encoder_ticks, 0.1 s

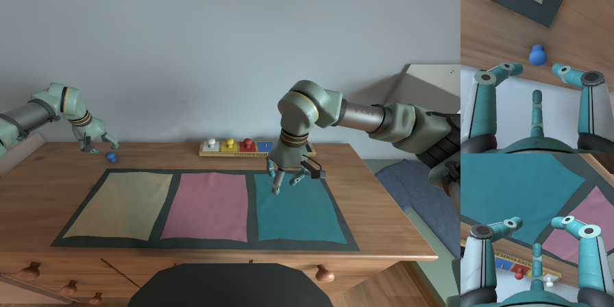R joints 93 36 -83 114 -125 120 128, 443 -144 1000, 0 0 -100, 1 100 0, 53, tips 0 -35 146, 30 17 146, -30 17 146. L joints 93 49 -96 58 -121 84 128, 659 496 960, 31 13 -94, -76 62 -17, 53, tips 0 35 147, 30 -17 147, -30 -17 146. Torso joints 359. Base. Head 0 41. Camera 111 1 1401, 75 0 -66, 0 -100 0
3105,2460,1102,3346,622,3408,3506,53,0,-35,146,30,17,146,-30,17,146,3107,2610,954,2703,672,3001,3505,53,0,35,147,30,-17,147,-30,-17,146,359,0,0,2048,2048,2518

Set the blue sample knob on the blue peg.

3105,2460,1102,3346,622,3408,3506,53,0,-35,146,30,17,146,-30,17,146,3105,2611,954,2705,671,2999,3507,53,0,35,147,29,-17,147,-31,-17,146,359,0,0,2048,2049,2518
